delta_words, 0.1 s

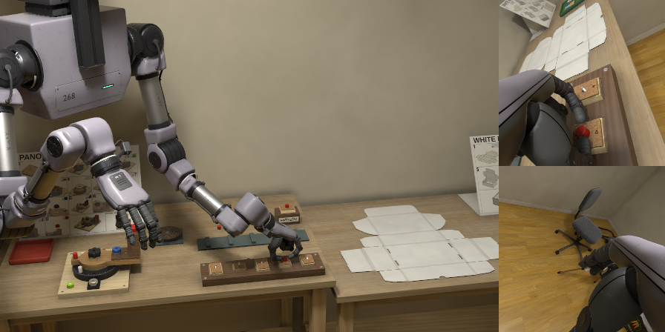R -254 637 1182, 0 100 0, 76 0 -65, 96, tips 15 -12 123, 26 105 124, 5 106 125, -16 106 122, -40 102 103. L 85 1001 1655, 0 100 0, -88 0 -47, 8, tips 15 -30 108, 22 -62 110, 5 -44 65, -12 -42 58, -28 -40 52. Base. Camera 1879, -1 38 92, 100 2 0

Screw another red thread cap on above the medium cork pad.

R right 0 L up 1 tipaway 0 open 1t500501500i501498500m500500506r500501505l500501505 B500500500
